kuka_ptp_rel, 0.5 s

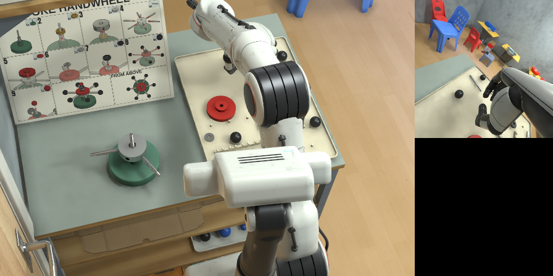R joints 1 27 96 -60 67 81, 667 -125 971, -3 3 -100, 22 -97 -4, 8, tips 24 45 155, 25 88 157, 9 62 105, -14 57 93, -30 55 85. Torso joints 540. Base. Camera -352 344 2333, 51 -19 -84, -30 -95 3

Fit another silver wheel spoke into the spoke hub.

PTP_REL {A1 6.57, A2 10.18, A3 -11.93, A4 0.21, A5 -3.69, A6 -4.94}
